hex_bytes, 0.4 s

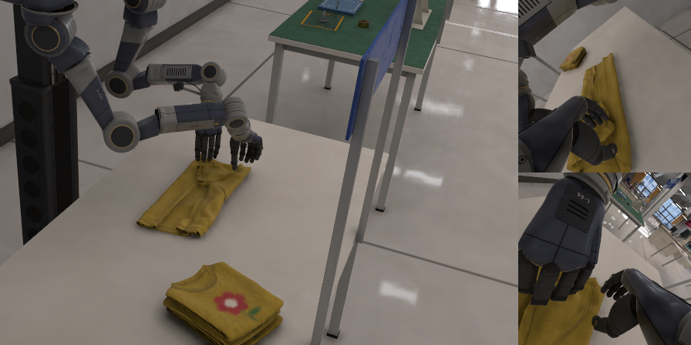R 49 989 1765, 0 100 0, 40 0 92, 44, tips 15 18 124, 21 76 125, 4 76 125, -13 77 121, -27 79 109. L -67 996 1809, 0 100 0, 0 0 100, 44, tips 15 -17 124, 21 -76 125, 4 -76 125, -13 -77 122, -28 -79 109. Base. Camera 1051, 5 50 86, 99 -11 0

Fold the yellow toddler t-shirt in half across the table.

8538D289080580C7298A58008008008008008008008008008008008008008008007D081183B7E87FC8D48A9800800800800800800800800800800800800800800800800800800
